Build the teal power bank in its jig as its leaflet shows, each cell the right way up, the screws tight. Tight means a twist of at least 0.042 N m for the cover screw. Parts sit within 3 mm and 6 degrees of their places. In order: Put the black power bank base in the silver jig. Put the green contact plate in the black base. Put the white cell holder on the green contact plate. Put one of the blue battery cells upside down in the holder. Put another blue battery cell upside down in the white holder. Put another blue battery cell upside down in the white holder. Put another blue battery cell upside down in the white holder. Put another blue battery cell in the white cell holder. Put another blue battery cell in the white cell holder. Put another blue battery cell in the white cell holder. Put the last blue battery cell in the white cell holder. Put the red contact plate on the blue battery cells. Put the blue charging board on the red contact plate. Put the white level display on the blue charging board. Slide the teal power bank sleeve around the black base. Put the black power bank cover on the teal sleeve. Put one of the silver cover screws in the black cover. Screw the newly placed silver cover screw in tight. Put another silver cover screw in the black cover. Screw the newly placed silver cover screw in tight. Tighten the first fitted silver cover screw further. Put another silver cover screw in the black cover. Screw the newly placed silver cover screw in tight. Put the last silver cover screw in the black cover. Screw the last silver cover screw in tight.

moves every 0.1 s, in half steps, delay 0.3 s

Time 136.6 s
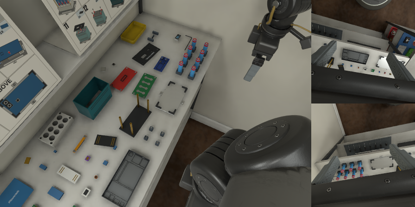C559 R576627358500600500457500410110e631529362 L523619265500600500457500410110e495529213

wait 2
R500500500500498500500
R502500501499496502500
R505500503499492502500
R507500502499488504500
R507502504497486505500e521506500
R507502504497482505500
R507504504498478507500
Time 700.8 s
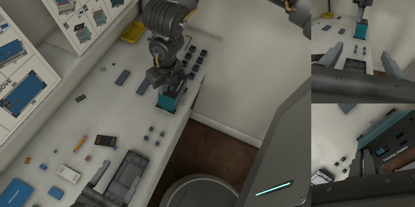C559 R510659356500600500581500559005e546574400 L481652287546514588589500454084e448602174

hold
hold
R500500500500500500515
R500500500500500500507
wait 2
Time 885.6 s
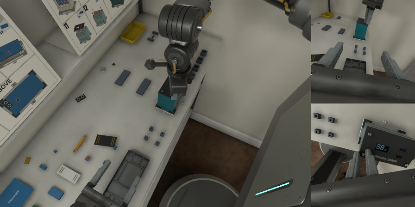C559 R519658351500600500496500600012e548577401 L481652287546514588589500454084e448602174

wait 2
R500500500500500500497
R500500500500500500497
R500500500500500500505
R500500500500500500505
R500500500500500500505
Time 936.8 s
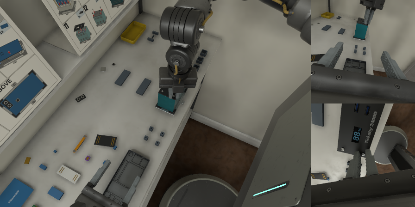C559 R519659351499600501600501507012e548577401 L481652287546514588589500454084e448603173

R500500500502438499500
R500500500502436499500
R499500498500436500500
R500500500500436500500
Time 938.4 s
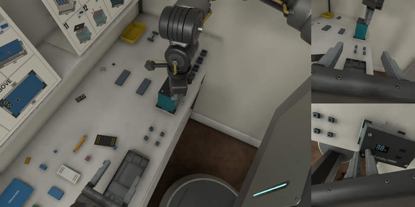C559 R519659351500600501496499600012e548577401 L481652287546514588589500454084e448603173

R502500499500500500488
hold
hold
hold
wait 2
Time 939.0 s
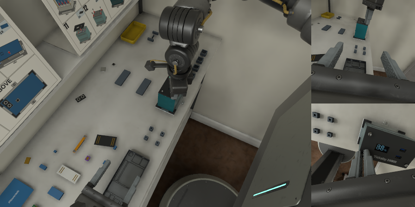C559 R519659351500600501496499600005e548577401 L481652287546514588589500454084e448603173

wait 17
R500500500500510500500
R500500500500540500500
R500500500500568500500
R500500500501580502500
R500500500501580502500
R500500500499582502500
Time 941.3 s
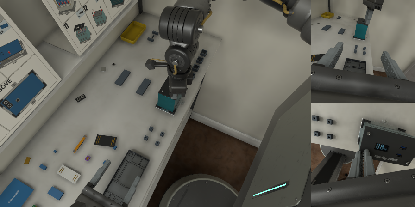C559 R519659351500600501508499600005e548578401 L481652287546514588589500454084e448603173

R500500500499584502500
R500500500500584500500
R500500500500582500500
R500500500500582500500
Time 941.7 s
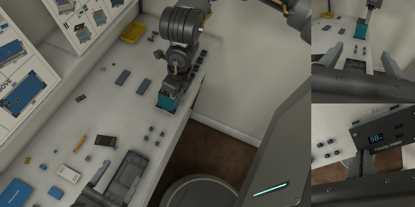C559 R519659351499600501561500579005e548578401 L481652287546514588589500454084e448603173

R500500500499582502500
R500500500499582502500
R500500500501582502500
R500500500500584500500
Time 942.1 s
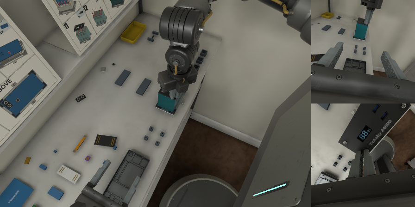C559 R519659351499600501595500531005e548578401 L481652287546514588589500454084e448603173

R500500500500582500500
R500500500499582502500
R500500500499582502500
R500500500501584502500
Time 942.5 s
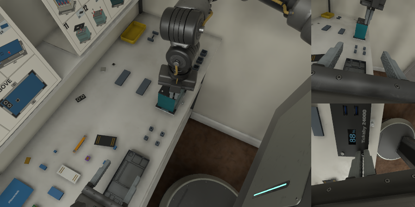C559 R519659351499600502596502471005e547578400 L481652287546514588589500454084e448603173

R500500500500582500500
R500500500500582500500
R500500500498584501500
R500500500499572502500
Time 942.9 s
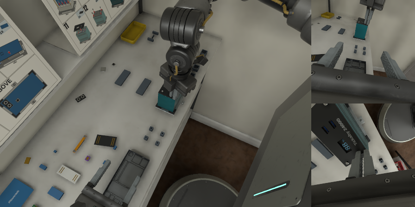C559 R519659351499600502563502422005e547577400 L481652287546514588589500454084e448603173

R500500500501542502500
R500500500500514500500
hold
hold
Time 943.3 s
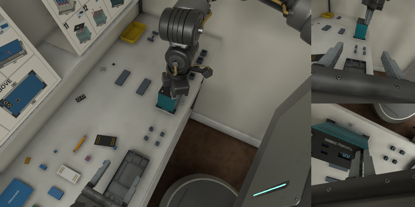C559 R519659351499600502510502401005e547577400 L481652287546514588589500454084e448603173

R500500500500500500514
R500500500500500500507
hold
hold
hold
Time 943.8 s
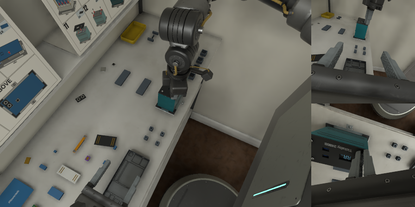C559 R519659351500600502504502400005e547577400 L481652287546514588589500454084e448603173

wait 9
R500500500500492500500
R500500500500470500500
R500500500500448500500
R502500499500436500500
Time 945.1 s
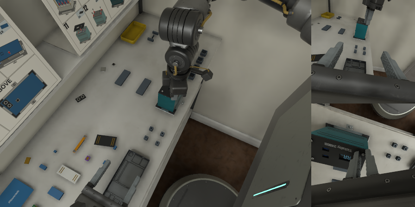C559 R519659351500600502504502400012e547577400 L481652287546514588589500454084e448603173

R502500499500436500500
R500500500501436498500
R500500500501436498500
R500500500500436500500
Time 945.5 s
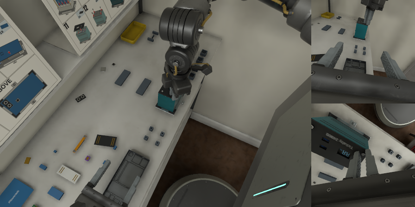C559 R519659351499600502535502406012e547577400 L481652287546514588589500454084e448603173

R500500500500436500500
R502498501500436500500
R502498499500436500500
R500500500500436500500
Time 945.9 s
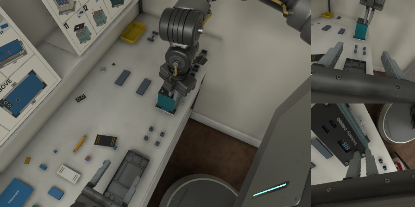C559 R519659351499600502574502432012e547577400 L481652287546514588589500454084e448603173

R500500500501438498500
R500500500501438498500
R499500498500436500500
R499500498500436500500
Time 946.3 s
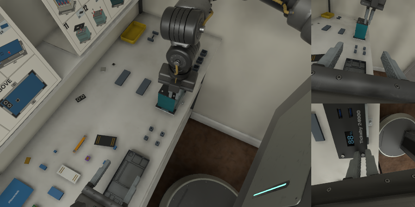C559 R519659351499600501596502473012e548577401 L481652287546514588589500454084e448603173

R500500500500436500500
R500500500500436500500
R500500500500436500500
R500500500502436499500
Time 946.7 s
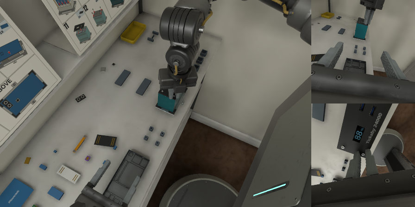C559 R519659350499600501598501518012e547577401 L481652287546514588589500454084e448603173

R501500502502436499500
R500500500499436498500
R500500500499436498500
R500500500500436500500
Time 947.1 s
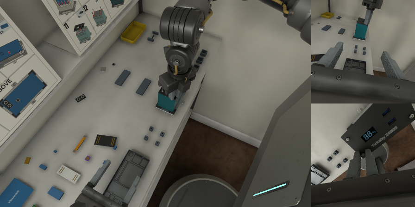C559 R519659351499600501580500560012e548577401 L481652287546514588589500454084e448603173

R500500500500436500500
R500500500500436500500
R500500500502436499500
R502500499502444499500
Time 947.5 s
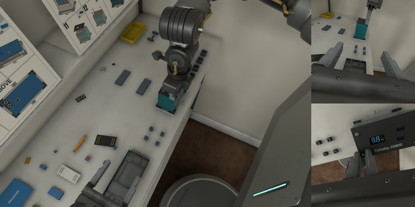C559 R519659351499600501544500590012e548577401 L481652287546514588589500454084e448603173

R500498500500468500500
hold
R501500502500498500500
hold
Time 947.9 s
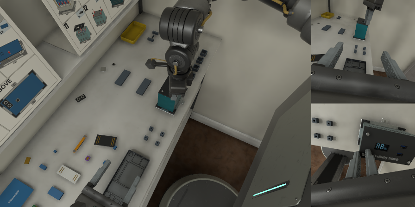C559 R519659351499600501501499600012e547577400 L481652287546514588589500454084e448603173

R502500499
hold
hold
R500500500500500500488
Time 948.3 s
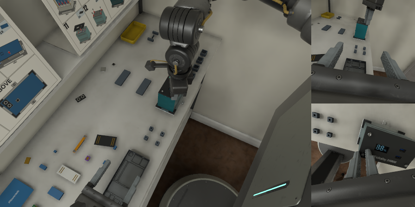C559 R519659351499600501496499600012e548577401 L481652287546514588589500454084e448603173

hold
hold
hold
hold
hold
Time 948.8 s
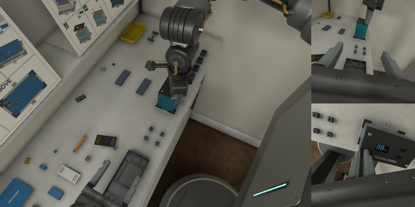C559 R519659351499600501496499600005e548577401 L481652287546514588589500454084e448603173

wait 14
R500500500500510500500
R500500500500540500500
R500500500498568501500
R500500500498580501500
R500500500501582502500
R500500500501582502500
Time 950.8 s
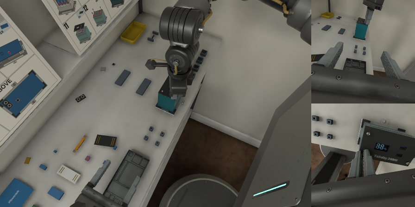C559 R519659351499600501508499600005e548578401 L481652287546514588589500454084e448603173

R500500500501582502500
R500500500500582500500
R500500500500582500500
R500500500498582501500
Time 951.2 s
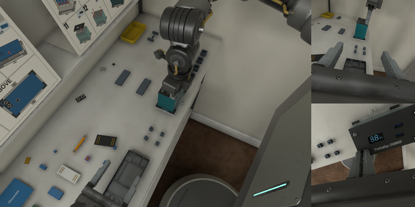C559 R519659351499600501562500579005e548578401 L481652287546514588589500454084e448603173

R500500500499584502500
R500500500501582502500
R500500500501582502500
R500500500500582500500
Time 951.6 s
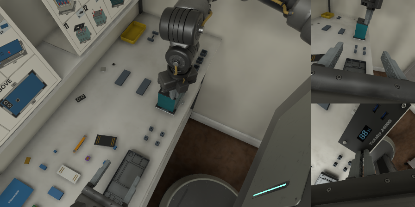C559 R519659351499600501595500530005e548578400 L481652287546514588589500454084e448603173

R500500500498584501500
R500500500498584501500
R500500500501582502500
R500500500501582502500
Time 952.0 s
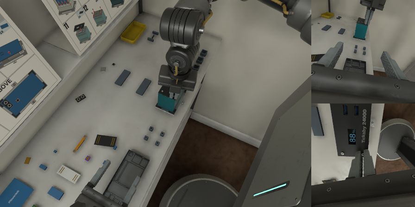C559 R519659351499600502596502472005e547578400 L481652287546514588589500454084e448603173

R500500500501576502500
R500500500498556501500
R500500500498538501500
R500500500500528500500
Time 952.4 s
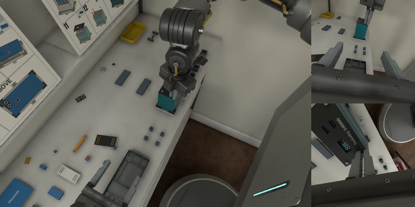C559 R519659351499600502563502422005e547577400 L481652287546514588589500454084e448603173

R500500500500528500500
R500500500500528500500
R500500500501528502500
R500500500501528502500
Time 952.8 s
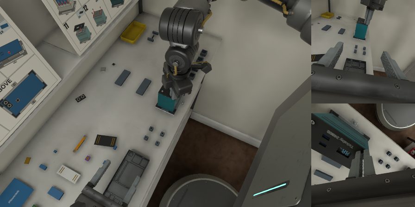C559 R519659351500600502535502406005e547577400 L481652287546514588589500454084e448603173

R500500500500526500500
R500500500500524500500
R500500500500514500500
hold
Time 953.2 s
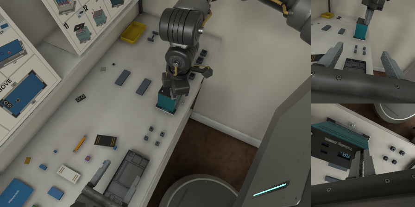C559 R519659351499600502515502401005e547577400 L481652287546514588589500454084e448603173

hold
R500500500500500500515
R500500500500500500507
hold
hold
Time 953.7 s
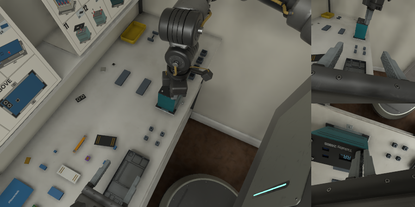C559 R519659351500600502504502400005e547577400 L481652287546514588589500454084e448603173

hold
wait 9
R500500500500492500500
R500500500500470500500
R502500499500448500500
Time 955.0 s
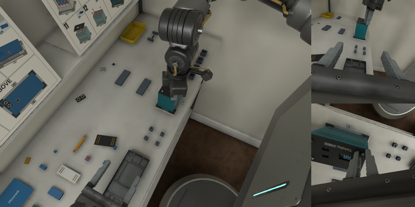C559 R519659351500600502504502400012e547577400 L481652287546514588589500454084e448603173

R502500499500438500500
R500500500499434498500
R501500502501436498500
R500500500502444499500
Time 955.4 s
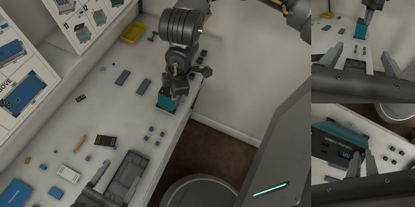C559 R519659351499600502524502403012e547577400 L481652287546514588589500454084e448603173

R500498500500466500500
hold
hold
hold
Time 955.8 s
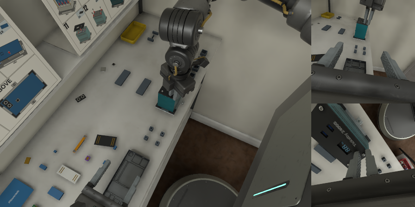C559 R519659351499600502564502423012e547577400 L481652287546514588589500454084e448603173

hold
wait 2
R500500500500500500488
hold
hold
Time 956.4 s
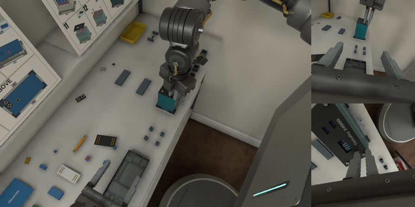C559 R519659351499600502568502426012e547577400 L481652287546514588589500454084e448603173

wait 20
R500500500500504500500
R500500500500510500500
R500500500501518502500
R502500499501522502500
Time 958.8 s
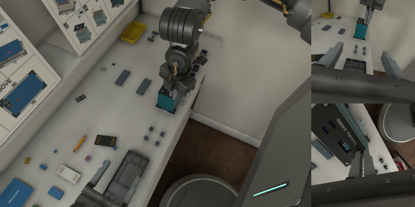C559 R519659351499600502568502427006e547577400 L481652287546514588589500454084e448603173

R502500499500522500500
R502500499500520500500
R500500500500520500500
R500500500500520500500
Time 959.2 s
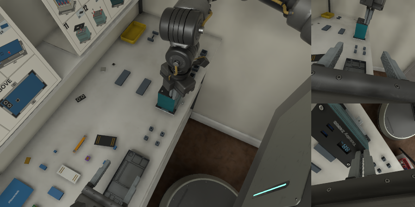C559 R519659351499600502559502419006e547577400 L481652287546514588589500454084e448603173

R500500500500522500500
R500500500500522500500
R500500500500520500500
R500500500500520500500
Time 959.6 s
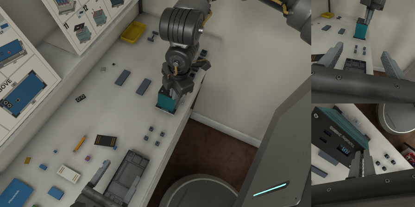C559 R519659351499600502546502411006e547577400 L481652287546514588589500454084e448603173

R500500500500520500500
R502500499500520500500
R502500499501522502500
R500500500501522502500
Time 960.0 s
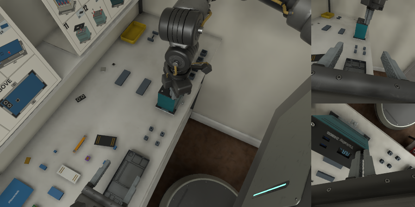C559 R519659351500600502532502405005e547577400 L481652287546514588589500454084e448603173

R500500500500520500500
R500500500500520500500
R500500500500518500500
R500500500500512500500
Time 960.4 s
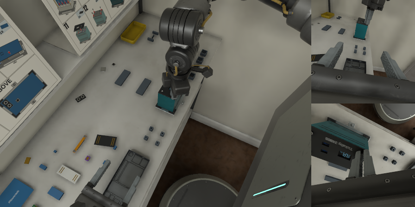C559 R519659351499600502517503401005e547577400 L481652287546514588589500454084e448603173

hold
hold
R500500500500500500514
R500500500500500500507
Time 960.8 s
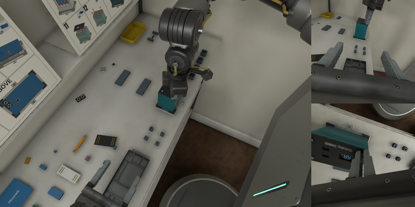C559 R519659351500600502505502400005e546577400 L481652287546514588589500454084e448603173

hold
hold
hold
hold
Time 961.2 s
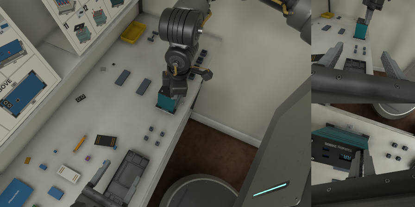C559 R519659351500600502504502400006e546577400 L481652287546514588589500454084e448603173

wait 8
R500500500500492500500
R500500500500468500500
R500500500500448500500
R500500500500438500500
R500500500499436498500
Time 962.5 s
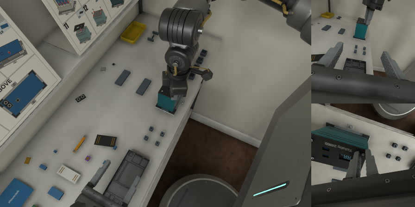C559 R519659351500600502506502400012e546577400 L481652287546514588589500454084e448603173

R500500500501436498500
R500500500502436499500
R500498500500436500500
R502498499500436500500
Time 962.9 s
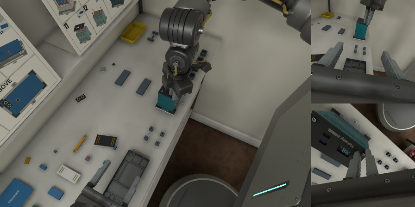C559 R519659351499600502546502411012e547577400 L481652287546514588589500454084e448603173

R502500499500436500500
R500500500500436500500
R500500500501438498500
R500500500501438498500
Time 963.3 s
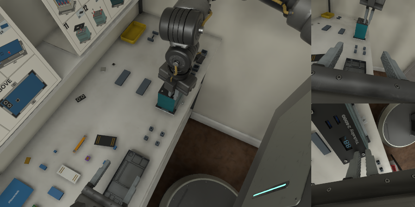C559 R519659351499600502581502442012e547577400 L481652287546514588589500454084e448603173

R499500498500436500500
R499500498500436500500
R500500500500436500500
R500500500499436498500
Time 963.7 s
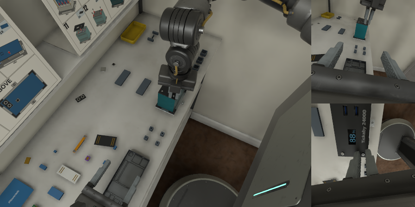C559 R519659351499600502599501484012e547577400 L481652287546514588589500454084e448603173

R500500500499436498500
R500500500502436499500
R500500500502436499500
R500500500500436500500
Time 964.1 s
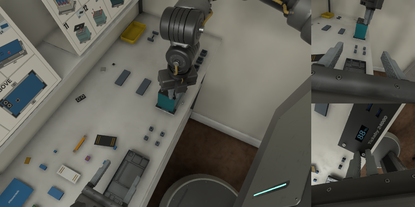C559 R519659351498600501597501524012e548577401 L481652287546514588589500454084e448603173

R500500500500436500500
R501500502500436500500
R502500499499436498500
R502500499499438498500
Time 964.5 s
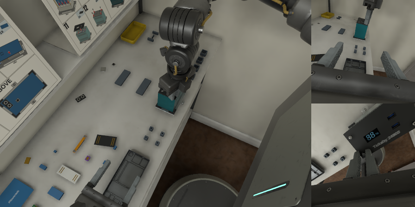C559 R519659350499600501572500570012e547577401 L481652287546514588589500454084e448603173

R500500500500436500500
R500498500500436500500
R500498500500444500500
R500500500500466500500
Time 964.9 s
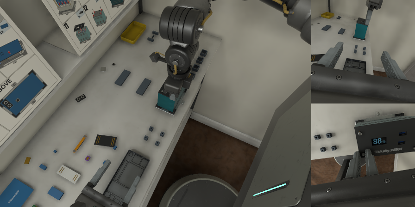C559 R519659350499600500533500594012e548577401 L481652287546514588589500454084e448603173

hold
hold
hold
hold
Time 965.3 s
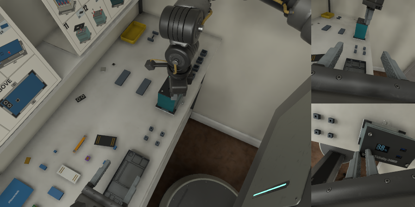C559 R519659350499600500496500600012e548577401 L481652287546514588589500454084e448603173

hold
hold
R501500502500500500488
hold
R500500500
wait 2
